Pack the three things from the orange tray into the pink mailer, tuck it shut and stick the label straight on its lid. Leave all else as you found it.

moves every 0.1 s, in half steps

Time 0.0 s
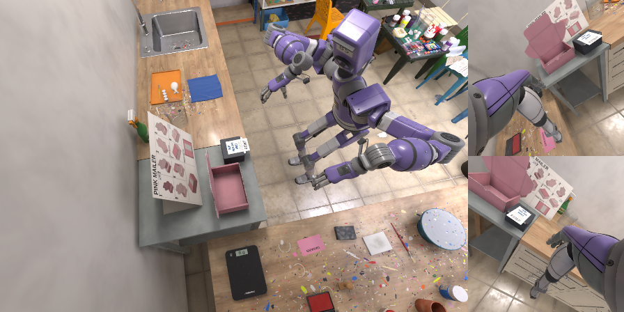C563 R544716442500600500402500479096t515488623i521606624m504606625r487607622e545683518 L589713331500600500598500521096t515512623i521394624m504394625r487393622e684680348

hold
hold
R504504500498500496500
R508508497495500490500
R514514497492502483500e499512508
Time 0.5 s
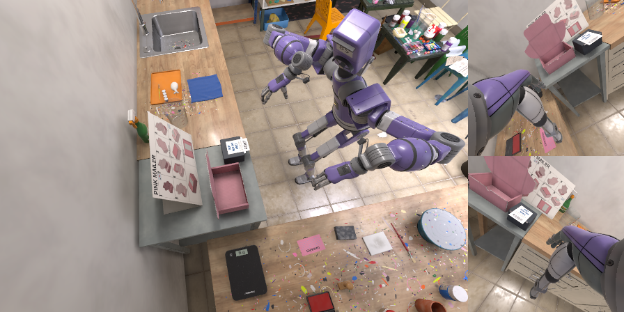C563 R545717441504600498402504479096t515488623i521606624m504606625r487607622e545684518 L589713331500600500598500521096t515512623i521394624m504394625r487393622e684680348

R522516496487504475500e500514516
R530520495483506468500e502516520
R535520492480506460500e503520526
R541518492477510452500e501526530
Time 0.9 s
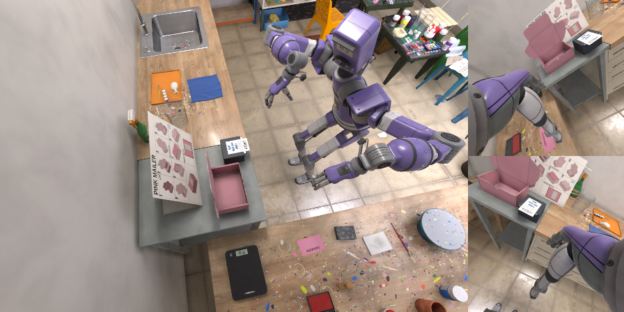C563 R553721439528595485405525481096t515488623i521606624m504606625r487607622e545687522 L589713331500600500598500521096t515512623i521394624m504394625r487393622e684680348

R549508489474512444500e503530532
R553502486471516437500e506534534
R555488484466522429500e508540539
R553474484466528423500e511542545
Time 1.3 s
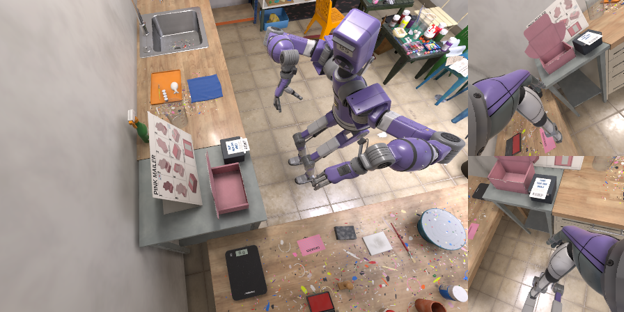C563 R565719436563567461423562484096t515488623i521606624m504606625r487607622e546694529 L589713331500600500598500521096t515512623i521394624m504394625r487393622e684680349

R547458487465532417500e515544549
R535440488464536409500e522540552
R517422490463540401500e526540554
R491410495465544397500e530540555
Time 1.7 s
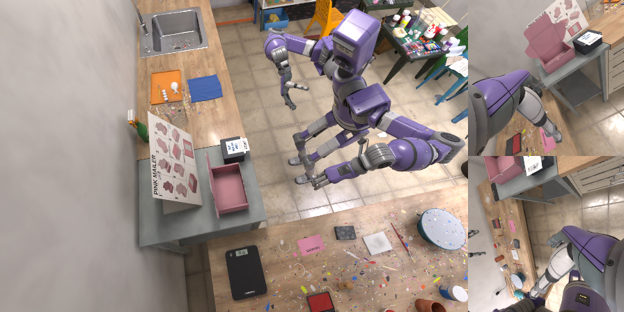C563 R572703432573506432472593478096t515488623i521606624m504606625r487607622e550702540 L589713331500600500598500521096t515512623i521394624m504394625r487393622e684680349

R464402504466548391500e534542555
R433402515468552385500e540538558
R402406528469554377500e544536558
R380416541471554372500e546530555
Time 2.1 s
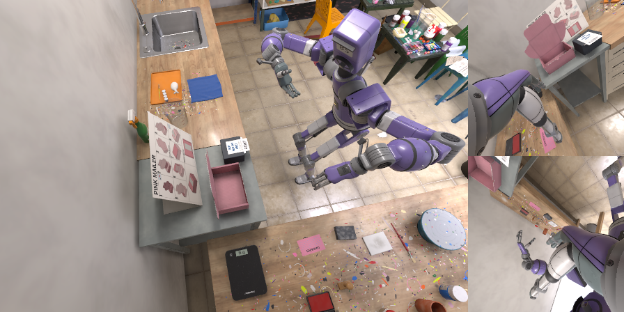C563 R555681435521447418537582456096t515488623i521606624m504606625r487607622e558709551 L589713331500600500598500521096t515512623i521394624m504394625r487393622e684680348

R365436550470550368500e543526546
R363458555470542366500e538522540
R369478554471536360500
R392500542471524360500
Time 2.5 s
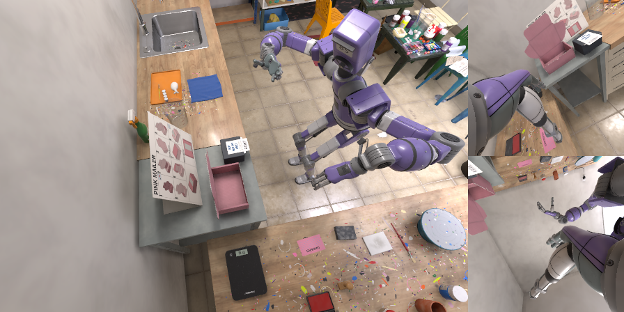C563 R524673446443451434570514430096t515488623i521606624m504606625r487607622e566713559 L589713331500600500598500521096t515512623i521394624m504394625r487393622e684680348

R412516527469514354500
R439530510469506356500
R458542502468504352500
R473554507473506354500
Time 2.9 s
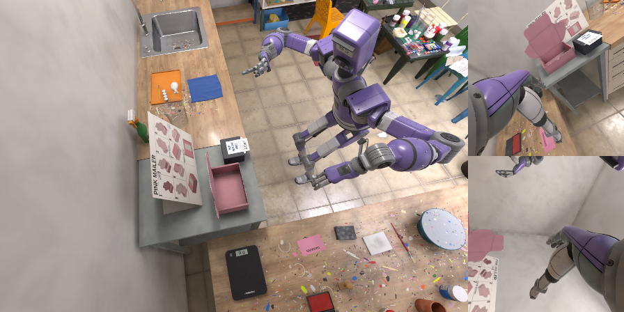C563 R511683449420515442537436432096t515488623i521606624m504606625r487607622e566714559 L589713331500600500598500521096t515512623i521394624m504394625r487393622e684680348

R477566531475516360500e509498509
R469574572483532375500e527496525
R462582619488548389500e546490539
R464582655496560404500e564480554
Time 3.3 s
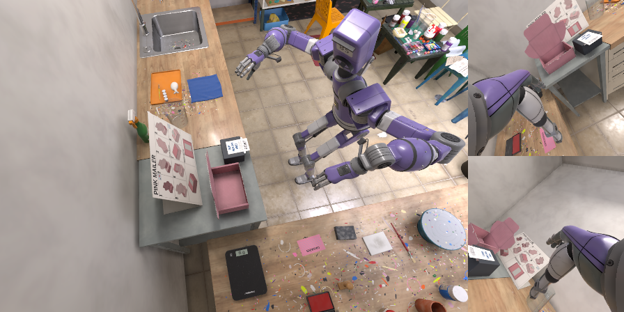C563 R506701467445570454457430444096t515488623i521606624m504606625r487607622e571713564 L589713331500600500598500521096t515512623i521394624m504394625r487393622e684680348

R477578683501570411500e577470558
R498566689504572423500e580460552
R518554689505574431500e583454548
R538538675506570441500e580450536
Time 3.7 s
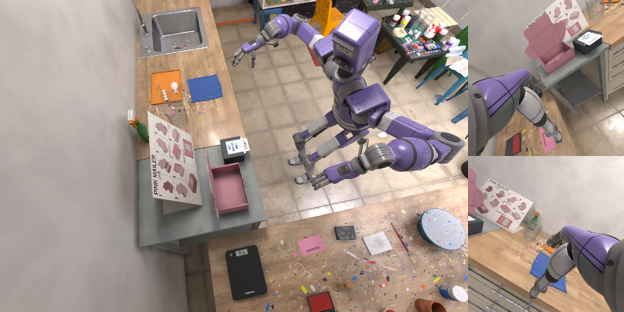C563 R507715506473593476408468479096t515488623i521606624m504606625r487607622e588705575 L589713331500600500598500521096t515512623i521394624m504394625r487393622e684680349

R555526659507566447500e573452526
R565512638507562453500e564456517
R566502614508556459500e553458510
R567496600508552463500e545454505
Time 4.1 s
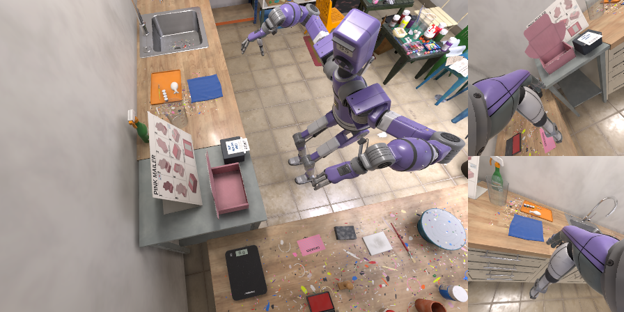C563 R522718533497599486402500521096t515488623i521606624m504606625r487607622e602695580 L589713331500600500598500521096t515512623i521394624m504394625r487393622e684680348

R565490580509544469500e538458502
R559484566507538475500
R552486553508532481500
R542486540506526485500
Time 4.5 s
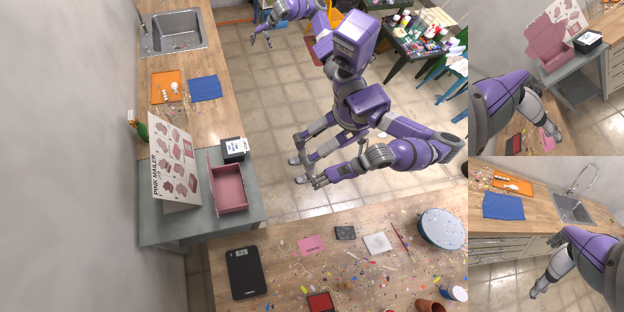C563 R534715546510599490412514546096t515488623i521606624m504606625r487607622e610687580 L589713331500600500598500521096t515512623i521394624m504394625r487393622e684680348

R533488527505520487500e516478496
R522492518503512492500
R513496511504506496500
R504498504502502498500
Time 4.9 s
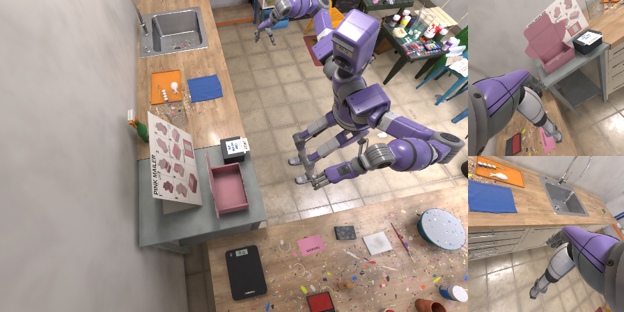C563 R539713549514599491417517553096t515488623i521606624m504606625r487607622e614684579 L589713331500600500598500521096t515512623i521394624m504394625r487393622e684680348

hold
hold
hold
R500502500 L500504500
R500516500e508494495 L500516500e498502504
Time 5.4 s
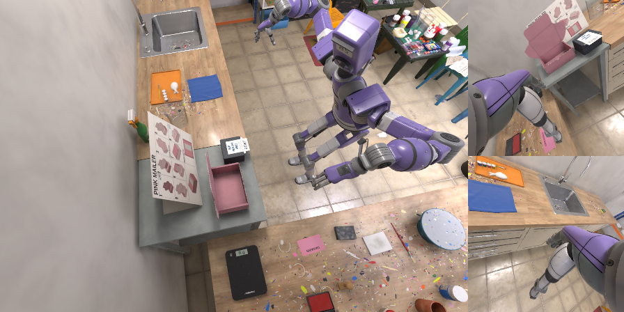C563 R539714549515598491417517553096t515488623i521606624m504606625r487607622e613684579 L589713331500600500598500521096t515512623i521394624m504394625r487393622e684680349

R498534500e515494490 L498532500500500498500e499512508
R500546500500500498500e517502488 L500546500e497524508
R500544500e517508488 L500546500e501532508
R500538500e517508488 L502538500500500502500e503534510
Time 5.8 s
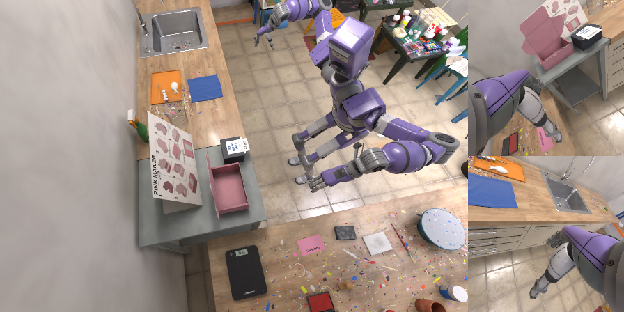C563 R538722549516598491417518553096t515488623i521606624m504606625r487607622e616684577 L589722331501600500598499521096t515512623i521394624m504394625r487393622e684684350

R502522500500500502500e515502488 L502522500e503526508
Re513496493
hold
hold
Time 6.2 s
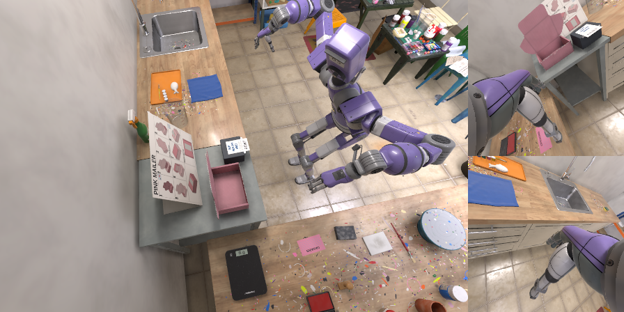C563 R539725549515599491417517553096t515488623i521606624m504606625r487607622e618684576 L589724331500600500598500521096t515512623i521394624m504394625r487393622e684687351

hold
hold
R499506530500498504500t500501500i500499500r500497500
R499514562503496506500t500508502i500496501m500497500r500494500
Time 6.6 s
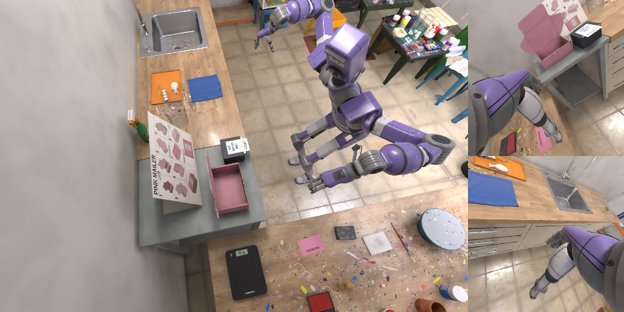C563 R538725551514599491417517553096t515488623i521605624m504606625r488606622e620684576 L589725331500600500598500521096t515512623i521394624m504394625r487393622e684687351

R497522591505494508500t500501500i500499500m500498500r500498500 L500500502
R495526605505492510500t500505501i500495501m500493500r500495500
R496526613505492512500t500506500i500493500m500495500r500495500
R498526615507492511500m500493500r500493500
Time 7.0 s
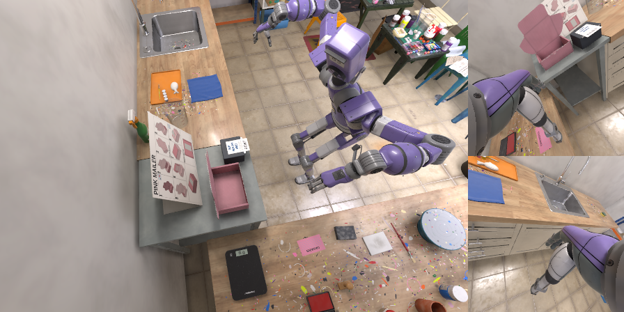C563 R537730572508600494413510549089t515495624i521599625m504600625r488599622e629687576 L589725331500600500598500521096t515512623i521394624m504394625r487393622e684687351

R498528619507492511500t500505500i500495500m500495500r500495500
R498528615507492509500t500505500i500494500m500493500r500495500
R500524595505494508500t500505500i500494500r500495500
R499518566505496508500t500505500i500495500m500495500r500495500
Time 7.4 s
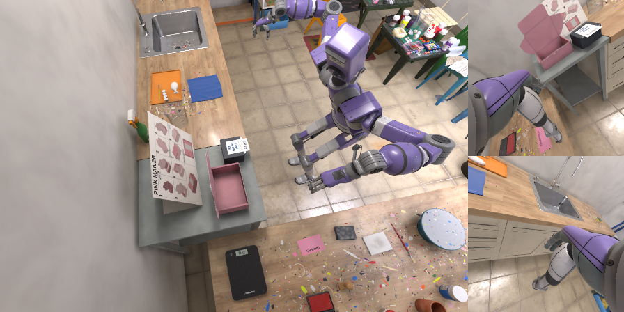C563 R537736595502600498410502544075t515502624i521591625m504593625r488592622e632691577 L589725331500600500598500521096t515512623i521394624m504394625r487393622e684687351

R500508536t500505500i500497500m500498500
Rt500514500i500492500m500496500
Rt500502500i500498500m500499500
Rt500497500i500502500m500498500
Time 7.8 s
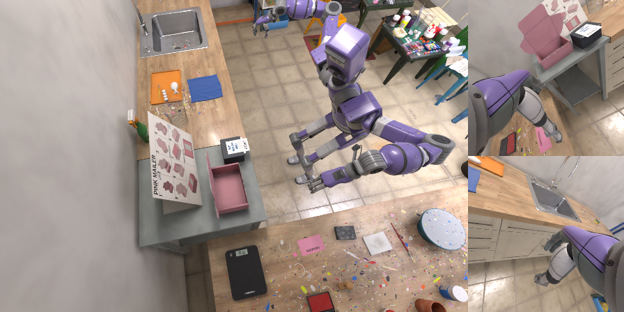C563 R537737599499600500410500543060t515512625i521584625m504589625r488589622e633692577 L589725331500600500598500521096t515512623i521394624m504394625r487393622e684687351

hold
B502499502
R500502500 B508496508
B517491519
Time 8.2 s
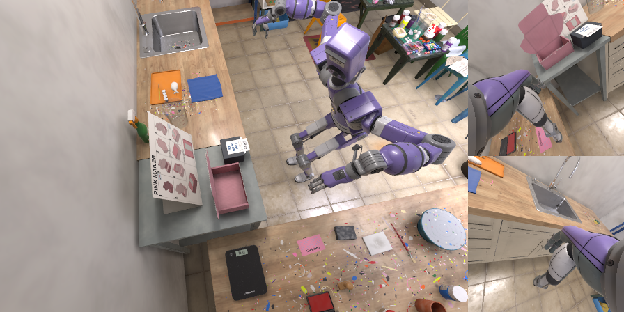C563 R535736599499600500409499542068t515506624i521588625m504588625r488589622e631692577 L589724331500600500598500522096t515512623i521394624m504394625r487393622e684687352

B527485530
B536480540
B545476548
B551474555
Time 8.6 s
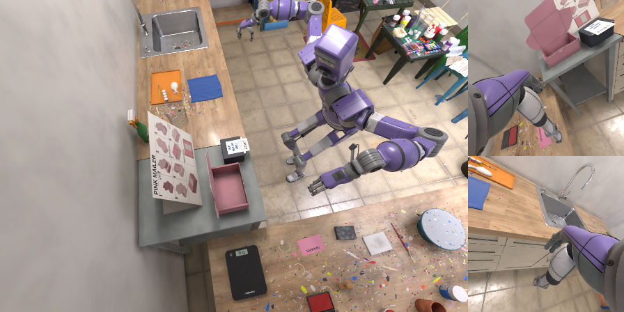C563 R506737590499600500406499533068t515506624i521588625m504588625r488589622e603692579 L588724330500600500595500532096t515512623i521394624m504394625r487393622e680687360

B557472562
B562470566
B563469568
B564469569
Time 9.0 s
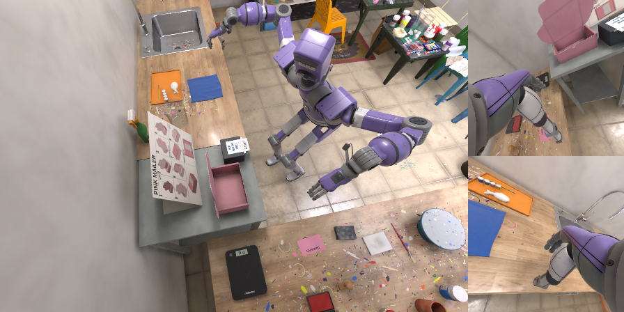C563 R457737568500600500401500515068t515506624i521588625m504588625r488589622e555692574 L586724326500600500587500549096t515512623i521394624m504394625r487393622e671687374

B562470567
B559471564
L500500498 B554473558
B548475552
